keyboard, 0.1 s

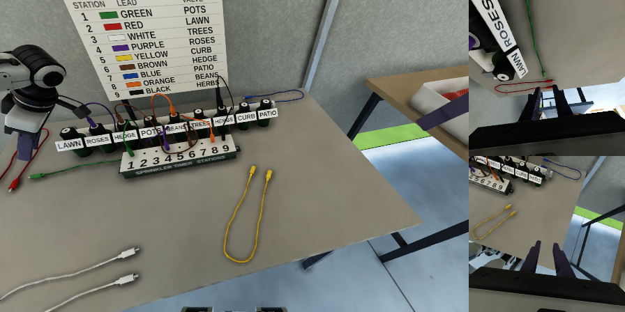R 368 223 278, -15 94 31, 90 0 43, 32. L -542 374 335, -62 77 -16, 25 0 -97, 31. Base. Head 0 50. Camera 491, 0 76 64, 100 0 0

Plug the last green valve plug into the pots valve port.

L> a4 f16 e2 j1
